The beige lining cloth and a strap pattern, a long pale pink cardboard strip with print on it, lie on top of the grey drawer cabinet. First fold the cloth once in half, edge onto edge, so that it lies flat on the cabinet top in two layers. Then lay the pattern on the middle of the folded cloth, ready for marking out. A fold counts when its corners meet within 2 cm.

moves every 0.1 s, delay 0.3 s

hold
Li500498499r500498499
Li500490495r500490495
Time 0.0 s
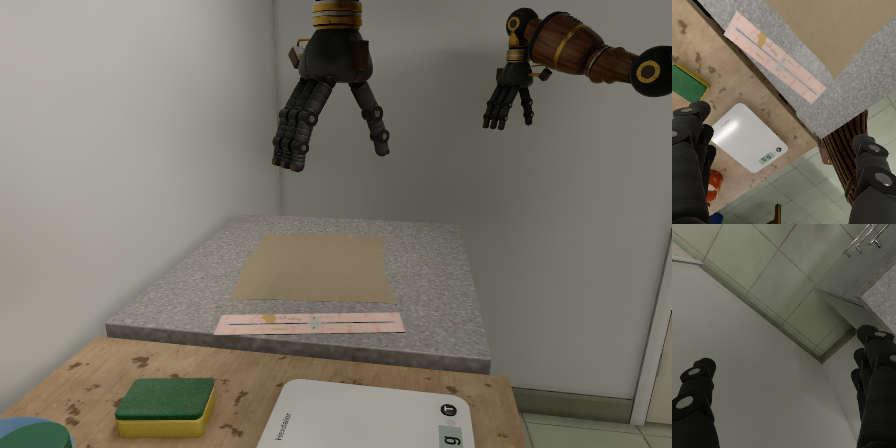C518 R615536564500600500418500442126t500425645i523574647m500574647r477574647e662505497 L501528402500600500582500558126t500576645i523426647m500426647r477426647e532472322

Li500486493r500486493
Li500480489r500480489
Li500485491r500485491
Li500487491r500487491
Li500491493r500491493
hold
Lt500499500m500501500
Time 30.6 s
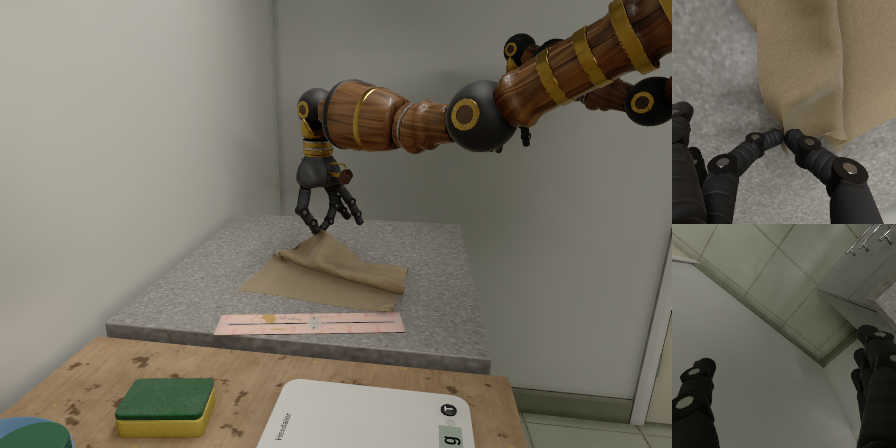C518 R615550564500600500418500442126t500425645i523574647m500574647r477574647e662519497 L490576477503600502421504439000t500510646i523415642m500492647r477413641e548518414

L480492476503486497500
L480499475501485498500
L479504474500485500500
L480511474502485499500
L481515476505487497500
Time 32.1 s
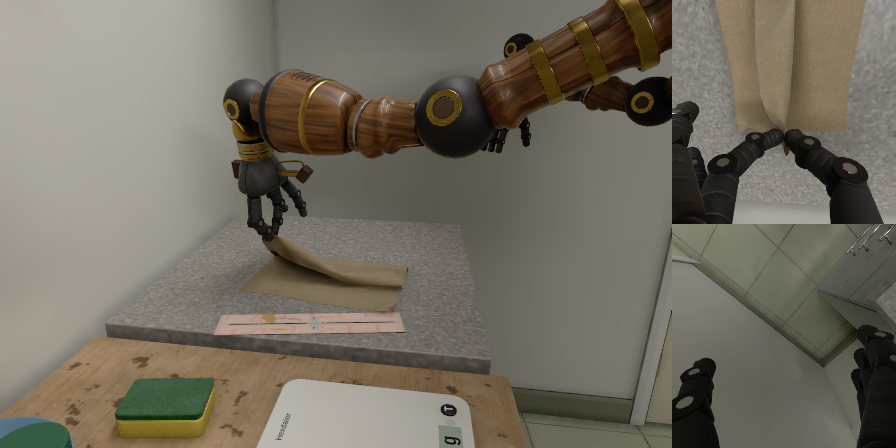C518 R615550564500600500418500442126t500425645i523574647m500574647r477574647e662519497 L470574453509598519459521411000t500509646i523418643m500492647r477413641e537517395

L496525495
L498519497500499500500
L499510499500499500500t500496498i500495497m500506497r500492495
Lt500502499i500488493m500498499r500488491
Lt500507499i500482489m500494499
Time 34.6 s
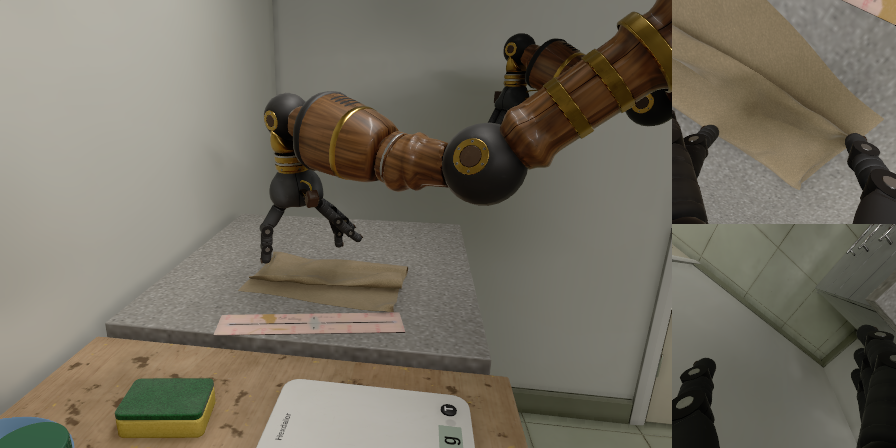C518 R615550564500600500418500442126t500425645i523574647m500574647r477574647e662519497 L487580449507600505402508480122t500570645i523401633m500430646r477398629e547533389

L521503501499527503500i500496496
L512502501499516502500
L504500500
L500499500i500496496
hold
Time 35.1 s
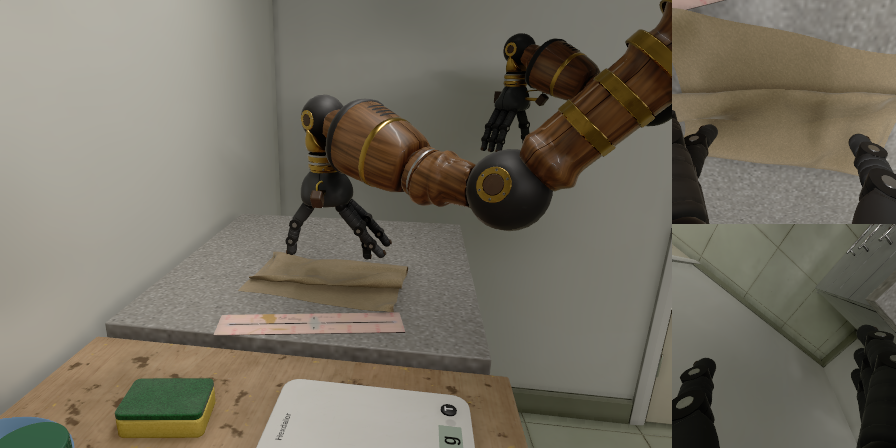C518 R615550564500600500418500442126t500425645i523574647m500574647r477574647e662519497 L499581450502600500405502531124t500572645i523402633m500430647r477398629e554540388

L500501500
L501505503500495500500
L503510507500490500500i500496496
L503512509500488500500
L503513508500489500500
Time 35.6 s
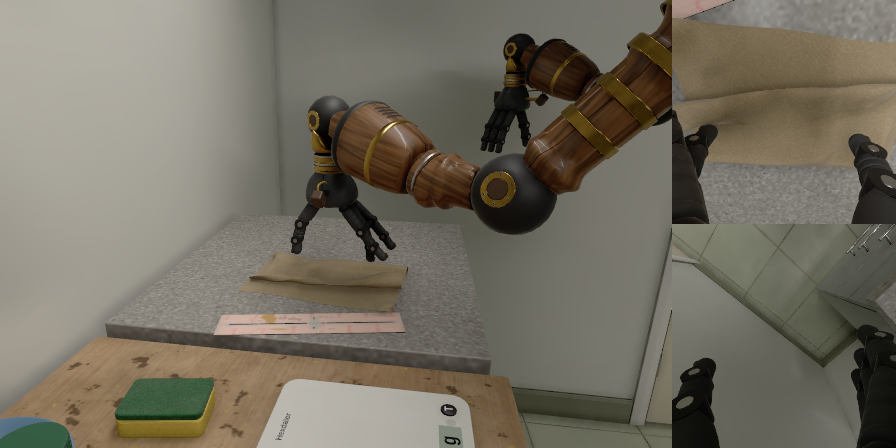C518 R615550564500600500418500442126t500425645i523574647m500574647r477574647e662519497 L499582450502600499405502531124t500572645i523402633m500430647r477398629e555540389

L502515504500493500500
L500516498i500496496
L497511489
L494503481
L493499478
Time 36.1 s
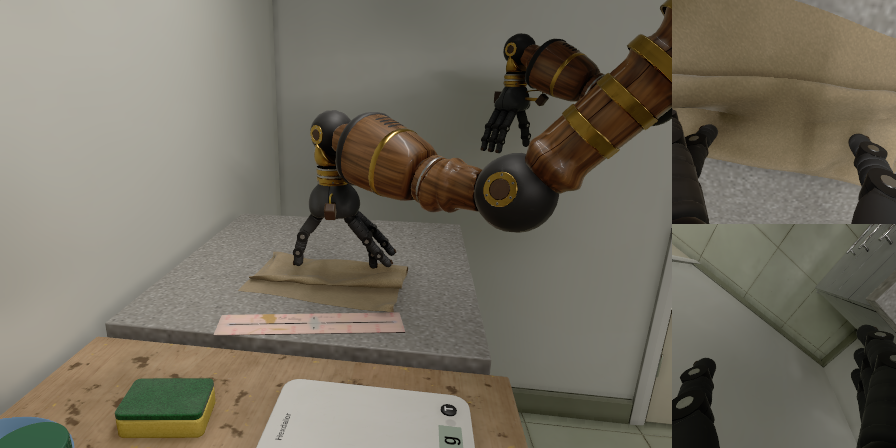C518 R615550564500600500418500442126t500425645i523574647m500574647r477574647e662519497 L500590454502600499401502514124t500572645i523402633m500430647r477398629e557541392

L493499479i500496496
L493496481500501499500
L495494485500502499500
L498496492
L499499497i500496497
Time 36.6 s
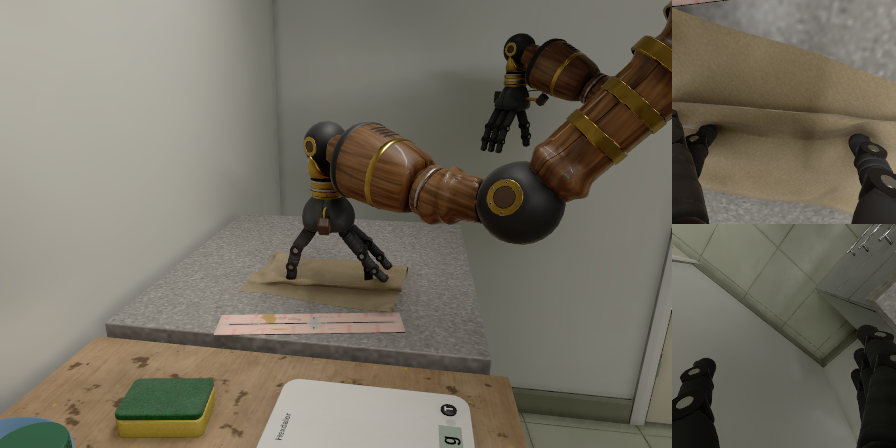C518 R615550564500600500418500442126t500425645i523574647m500574647r477574647e662519497 L497591444502600499401502514124t500572645i523403634m500430647r477398629e554541382

hold
L500499500
Li500496496
hold
Li500496497
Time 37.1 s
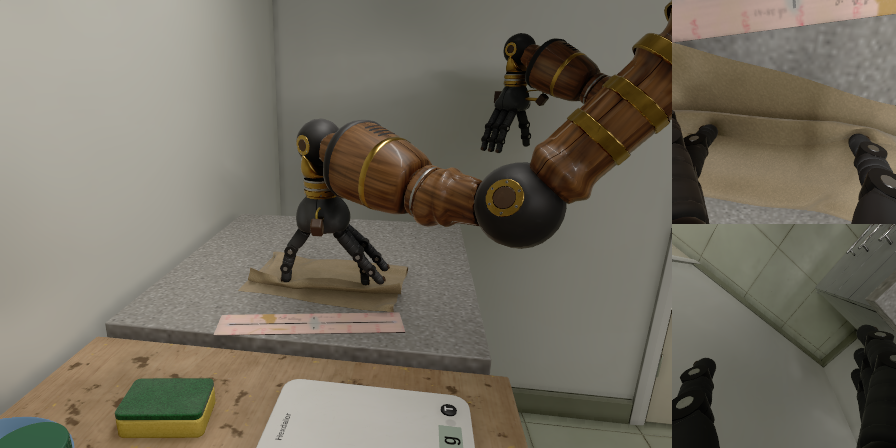C518 R615550564500600500418500442126t500425645i523574647m500574647r477574647e662519497 L495590441503600499401503516124t500572645i523400632m500430647r477398629e553541380

L500500499i500498498
L498499493500502501500i500497497
L496499487500503502500
L496499484501503501500
L495499484501504501500
L495499485500504501500
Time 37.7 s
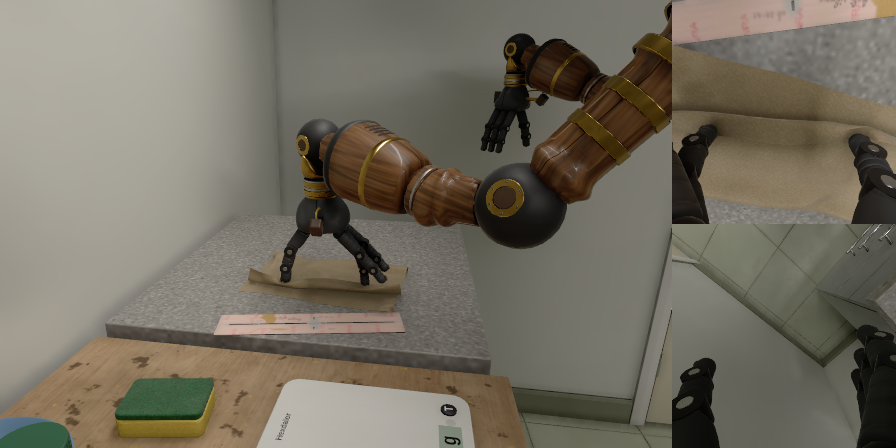C518 R615550564500600500418500442126t500425645i523574647m500574647r477574647e662519497 L495590438501600499402502518124t500572645i523398630m500430647r477398629e553541377

L496498487500503500500
L498499492500502500500
hold
hold
hold
